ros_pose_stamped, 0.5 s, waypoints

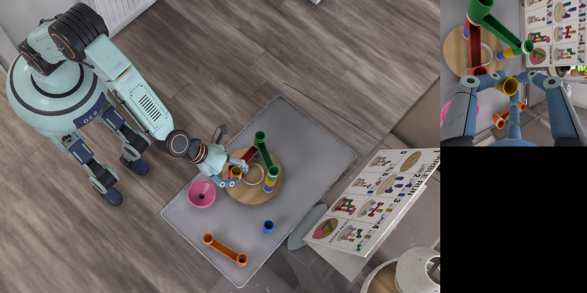R 615 81 970, 60 38 -70, 76 -55 36, 29, tips 0 -24 146, 15 9 145, -21 14 147. Camera 863 -337 2277, -24 31 -92, 79 61 1
pose: {position: {x: 0.6150, y: 0.0815, z: 0.9698}, orientation: {x: -0.789, y: -0.476, z: -0.388, w: 0.008}}
gripper: {position: 0.0286}
thumb: {thumb_x: 0.0000, thumb_y: -0.0239, thumb_z: 0.1464}
index: {index_x: 0.0154, index_y: 0.0092, index_z: 0.1447}
middle: {middle_x: -0.0211, middle_y: 0.0137, middle_z: 0.1467}

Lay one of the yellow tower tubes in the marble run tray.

pose: {position: {x: 0.6670, y: 0.0344, z: 0.8949}, orientation: {x: -0.786, y: -0.483, z: -0.385, w: 0.009}}
gripper: {position: 0.0140}
thumb: {thumb_x: 0.0000, thumb_y: -0.0192, thumb_z: 0.1449}
index: {index_x: 0.0155, index_y: 0.0094, index_z: 0.1447}
middle: {middle_x: -0.0171, middle_y: 0.0067, middle_z: 0.1447}
